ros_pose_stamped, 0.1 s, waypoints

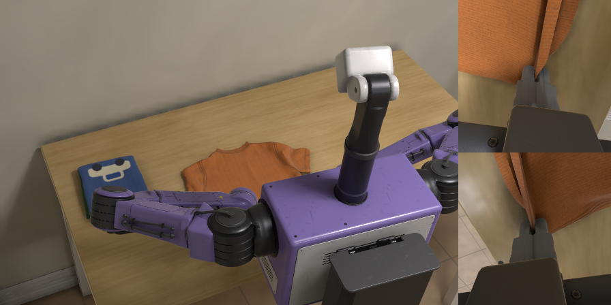R 316 -146 29, 17 0 -98, 98 0 17, 4. L 316 146 29, 18 0 -98, -98 0 -18, 3. Base. Camera -710 537 1466, 67 -24 -70, -31 -95 3
right_pose: {position: {x: 0.3164, y: -0.1463, z: 0.0288}, orientation: {x: 0.704, y: 0.705, z: 0.062, w: 0.061}}
right_gripper: {position: 0.0040}
left_pose: {position: {x: 0.3159, y: 0.1465, z: 0.0286}, orientation: {x: -0.703, y: 0.705, z: -0.064, w: 0.061}}
left_gripper: {position: 0.0034}
base: {forward: 0.0000, left: 0.0000, turn_left: 0.000}

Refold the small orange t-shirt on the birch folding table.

right_pose: {position: {x: 0.3095, y: -0.1469, z: 0.0220}, orientation: {x: 0.706, y: 0.707, z: 0.028, w: 0.023}}
right_gripper: {position: 0.0055}
left_pose: {position: {x: 0.3106, y: 0.1466, z: 0.0217}, orientation: {x: -0.705, y: 0.708, z: -0.025, w: 0.025}}
left_gripper: {position: 0.0005}
